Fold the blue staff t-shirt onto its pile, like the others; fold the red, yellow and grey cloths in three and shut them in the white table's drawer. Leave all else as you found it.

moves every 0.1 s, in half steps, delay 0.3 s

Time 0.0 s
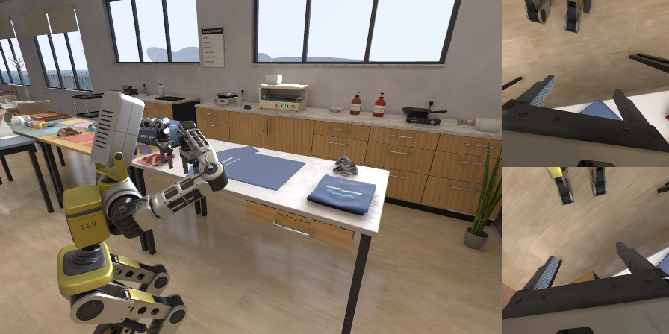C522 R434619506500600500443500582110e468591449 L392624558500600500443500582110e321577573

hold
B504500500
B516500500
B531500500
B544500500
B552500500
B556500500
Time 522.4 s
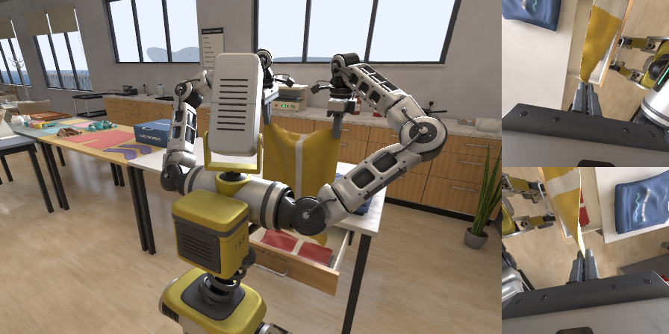C522 R568556446507599516550483585002e593541384 L515552477510598514450517415001e444527480

hold
R498506493 L496508494
R494514487497500501500 L491516488497500501500
R491522482495500502500 L489520483495500502500
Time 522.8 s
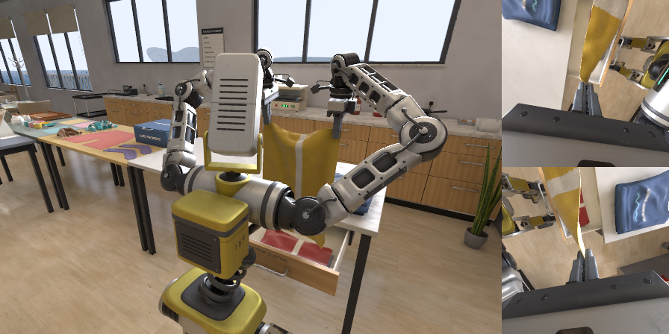C522 R568556446507599516550483585002e593541384 L515552477510598514450517415001e444527480

R490526480495500502500 L487526483495500502500
R490528480495500502500 L488528481495500502500
R490526480495500502500 L488528481495500502500
R491526482494500504500 L489526483495500502500
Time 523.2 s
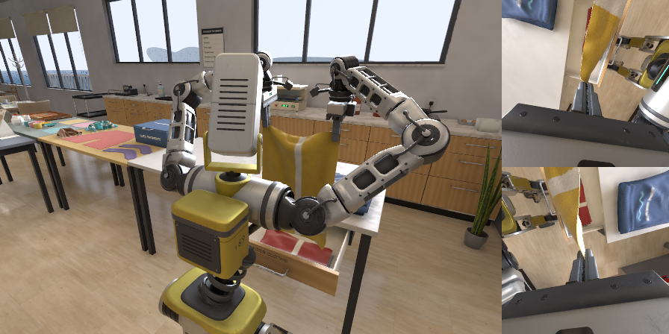C522 R567559443506599514550485585002e594542382 L513555475509599513450516415001e443528481

R493526485 L490526486495500502500e490502503
R494526487495500502500 L491524488494502504500e491502501
R494524487495500502500 L493524489495500502500e494504504
R495524490495500502500 L495524490495500502500
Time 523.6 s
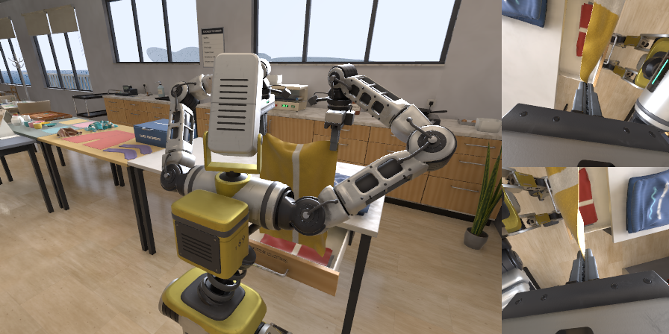C522 R565565439504599511550489586002e596545380 L511561471507599509450512414001e440529483

R494522492495500502500 L494522492495500502500
R496522494497500503500 L496522494
R498520495497500503500 L498520495497500501500
R498518495e503504492 L499518496497500503500
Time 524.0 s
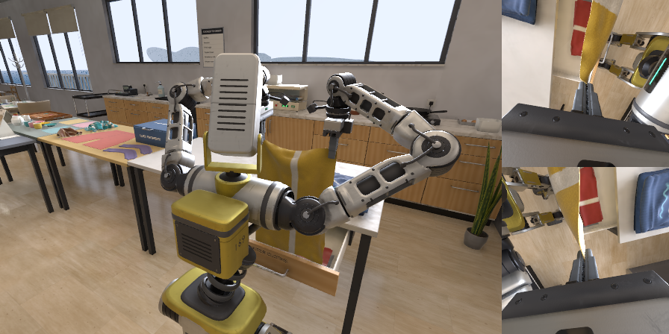C522 R563571436503600507551492586002e598547378 L509567468505600506450508414001e439530483

R499516497497500501500e500500494 L499516497
R499512497497500501500 L499512497497500501500
R499508497 L498508499
R500504500
